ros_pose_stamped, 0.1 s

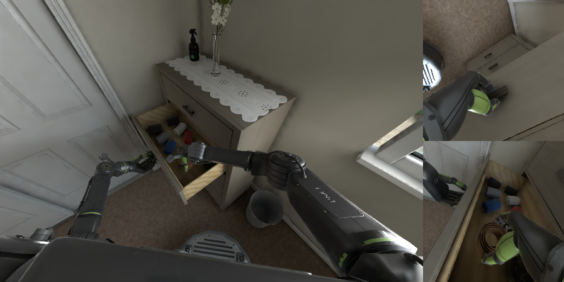R 464 202 750, -11 18 -98, 85 52 0, 80, tips 16 1 125, 22 94 126, 4 97 125, -12 91 122, -27 91 109. L 499 393 726, 81 -59 0, -1 -1 100, 0, tips 15 -38 123, 20 -56 125, 5 -49 123, -12 -52 120, -27 -61 109. Camera 101 13 1371, 64 8 -76, 12 -99 0
right_pose: {position: {x: 0.4639, y: 0.2018, z: 0.7505}, orientation: {x: -0.485, y: -0.868, z: -0.052, w: 0.092}}
right_gripper: {position: 0.0803}
right_thumb: {thumb_x: 0.0160, thumb_y: 0.0005, thumb_z: 0.1247}
right_index: {index_x: 0.0216, index_y: 0.0944, index_z: 0.1255}
right_middle: {middle_x: 0.0040, middle_y: 0.0972, middle_z: 0.1252}
right_ring: {ring_x: -0.0124, ring_y: 0.0910, ring_z: 0.1215}
right_little: {little_x: -0.0271, little_y: 0.0905, little_z: 0.1087}
left_pose: {position: {x: 0.4986, y: 0.3933, z: 0.7260}, orientation: {x: 0.632, y: 0.317, z: 0.322, w: 0.630}}
left_gripper: {position: 0.0000}
left_thumb: {thumb_x: 0.0154, thumb_y: -0.0376, thumb_z: 0.1231}
left_index: {index_x: 0.0199, index_y: -0.0556, index_z: 0.1250}
left_middle: {middle_x: 0.0046, middle_y: -0.0491, middle_z: 0.1229}
left_ring: {ring_x: -0.0119, ring_y: -0.0517, ring_z: 0.1204}
left_little: {little_x: -0.0266, little_y: -0.0614, little_z: 0.1092}

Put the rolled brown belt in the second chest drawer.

right_pose: {position: {x: 0.4643, y: 0.2015, z: 0.7503}, orientation: {x: -0.486, y: -0.868, z: -0.052, w: 0.091}}
right_gripper: {position: 0.0657}
right_thumb: {thumb_x: 0.0176, thumb_y: 0.0423, thumb_z: 0.1197}
right_index: {index_x: 0.0203, index_y: 0.0698, index_z: 0.1254}
right_middle: {middle_x: 0.0055, middle_y: 0.0821, middle_z: 0.1250}
right_ring: {ring_x: -0.0118, ring_y: 0.0843, ring_z: 0.1216}
right_little: {little_x: -0.0274, little_y: 0.0922, little_z: 0.1088}
left_pose: {position: {x: 0.4977, y: 0.3939, z: 0.7272}, orientation: {x: 0.630, y: 0.320, z: 0.322, w: 0.630}}
left_thumb: {thumb_x: 0.0200, thumb_y: -0.0717, thumb_z: 0.1046}
left_index: {index_x: 0.0192, index_y: -0.0335, index_z: 0.1148}
left_middle: {middle_x: 0.0045, middle_y: -0.0491, middle_z: 0.1239}
left_ring: {ring_x: -0.0120, ring_y: -0.0521, ring_z: 0.1212}
left_little: {little_x: -0.0252, little_y: -0.0558, little_z: 0.1076}
